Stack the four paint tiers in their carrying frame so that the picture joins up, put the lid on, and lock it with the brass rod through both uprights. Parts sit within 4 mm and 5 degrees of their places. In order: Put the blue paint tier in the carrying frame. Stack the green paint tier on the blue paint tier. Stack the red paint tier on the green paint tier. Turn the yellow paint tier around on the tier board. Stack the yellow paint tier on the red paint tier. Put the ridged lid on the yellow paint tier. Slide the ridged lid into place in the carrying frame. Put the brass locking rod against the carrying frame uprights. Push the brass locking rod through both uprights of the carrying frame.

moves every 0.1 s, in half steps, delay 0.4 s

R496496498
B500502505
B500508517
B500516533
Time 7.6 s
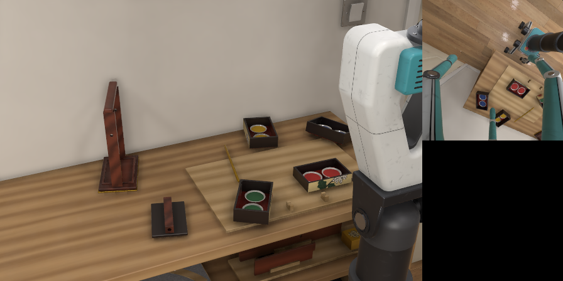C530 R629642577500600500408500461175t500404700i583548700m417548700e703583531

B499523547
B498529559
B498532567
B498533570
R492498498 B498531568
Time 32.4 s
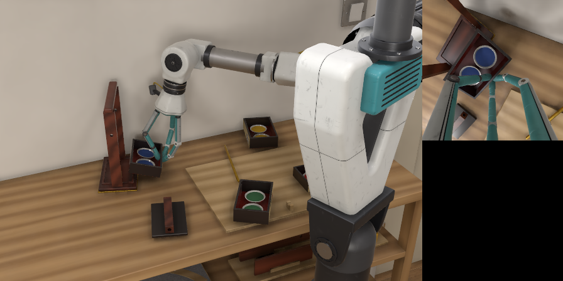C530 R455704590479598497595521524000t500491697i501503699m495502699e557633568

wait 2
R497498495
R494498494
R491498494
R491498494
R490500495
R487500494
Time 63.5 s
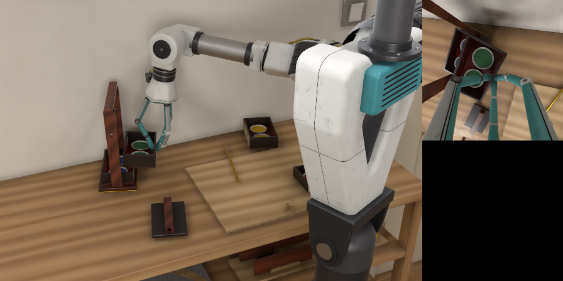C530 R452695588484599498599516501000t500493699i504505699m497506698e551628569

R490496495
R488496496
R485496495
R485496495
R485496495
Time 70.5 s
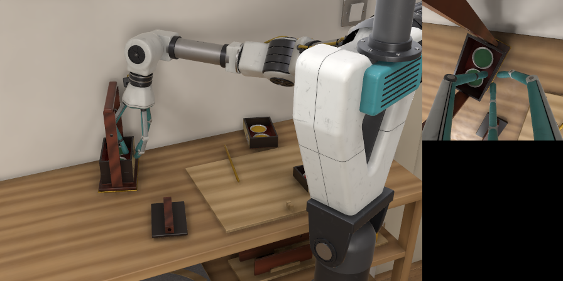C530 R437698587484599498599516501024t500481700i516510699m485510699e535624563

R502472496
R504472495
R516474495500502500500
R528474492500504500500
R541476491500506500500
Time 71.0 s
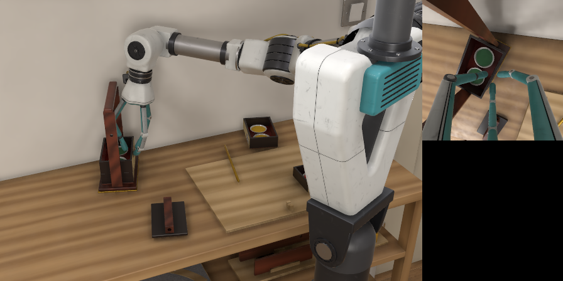C530 R437694587484599499599517501025t500481700i516510700m484509700e535623564

R542478488500506500500
R532482492
hold
hold
hold
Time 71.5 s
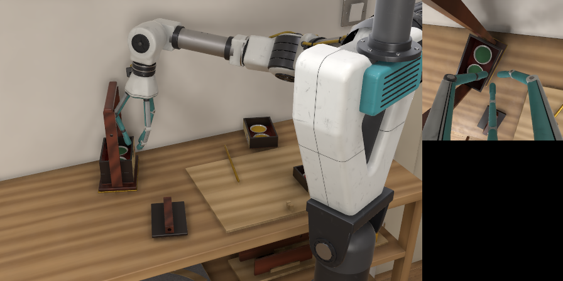C530 R440690586483599499599517500025t500481700i516510699m484509700e540623566

hold
R523496491500506500500
R547494485500510500500e546520509
R568492481500516500500
R575492480502518499500
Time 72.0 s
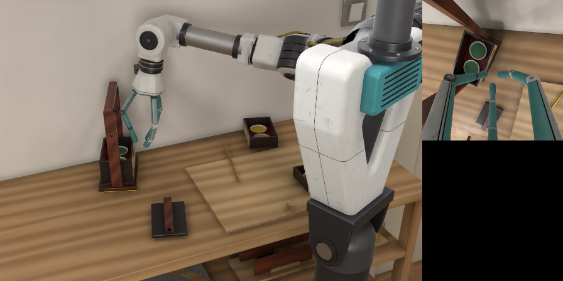C530 R444688586483599499599517498025t500481700i516510700m484509700e544624568

R576492479501518497500
R575494477499518498500
R582496477499520498500
R591500479499524498500
R594500482499526498500
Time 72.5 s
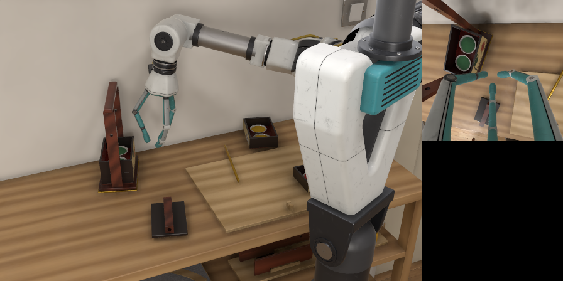C530 R454687584483599501598517490025t500481700i516510699m484509700e553627570

R596502481499528498500
R594502482499528498500
R594502482499528498500e591510498
R595502479499526498500
R595504479500526500500
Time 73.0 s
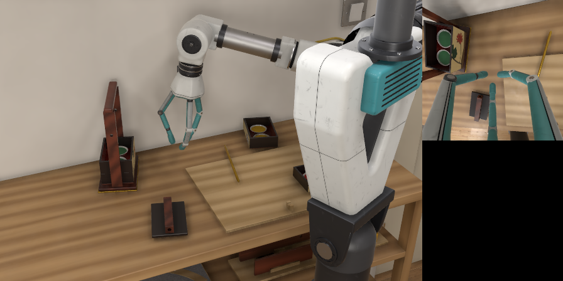C530 R471687580484599504595516475025t500481700i516510699m484509700e569630572

R596504476500528500500
R597504478501528497500
R597504478501528497500
R595504479499528498500
R593504480499528498500
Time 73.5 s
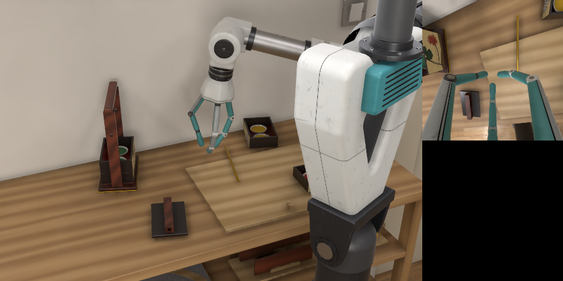C530 R490688577485599506589516457025t500481700i516510699m484509700e587632572

R593504480499528498500
R593502480499528498500
R595502479500526500500
R596502481500526500500
R596504481500526500500
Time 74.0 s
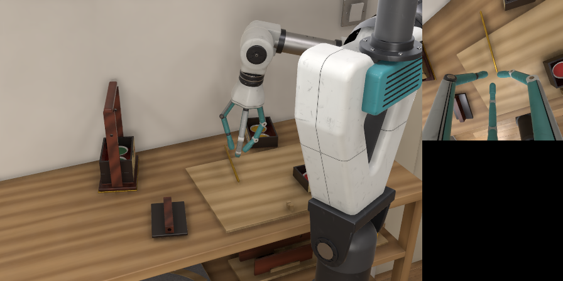C530 R509689574487599509579516441025t500481700i516510700m484509700e605629570

R596504481499528498500
R594504482499528498500
R594504482501528497500
R593504480501528497500
R593502480499528498500
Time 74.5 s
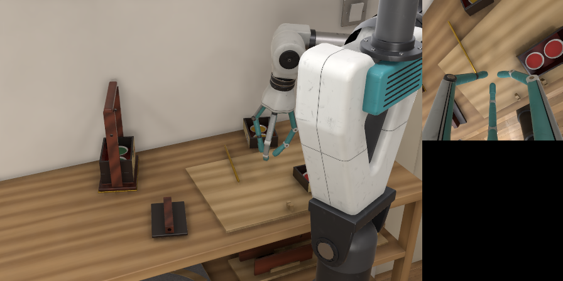C530 R528690571489599511567516427025t500481700i516510700m484509700e624620567

R592502481499526498500
R582506480500524500500
R570510480500520500500
R562512478500516500500
R556512480500516500500
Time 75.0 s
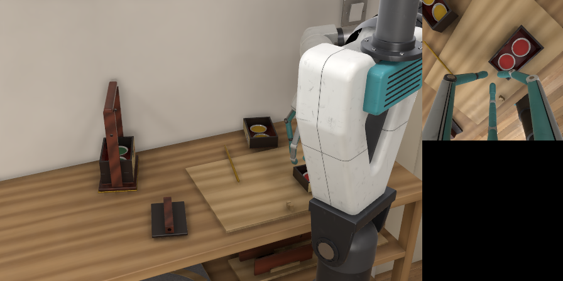C530 R548692568492599513551516416025t500481700i516510700m484509700e639603564

R555514478499514498500
R551512480499514498500
R537510484499510498500
R523504491500506500500
hold
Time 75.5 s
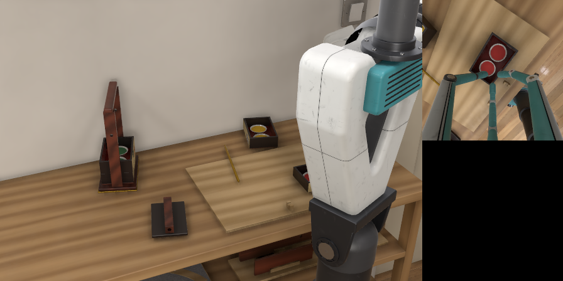C530 R561694565494599515540516410025t500481700i516510700m484509700e645583561

R502498496
hold
hold
hold
R498498497
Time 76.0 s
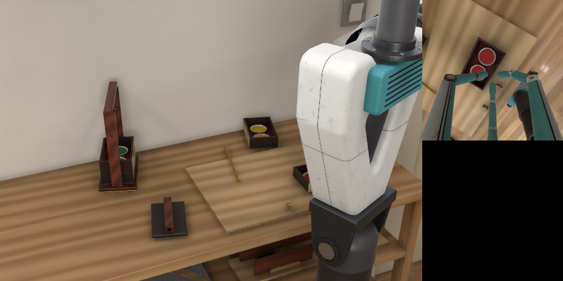C530 R568696563495599515535515408025t500481700i516510700m484509700e646576560

R495498496
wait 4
R499502498
R501506497
R500510496
R500512496
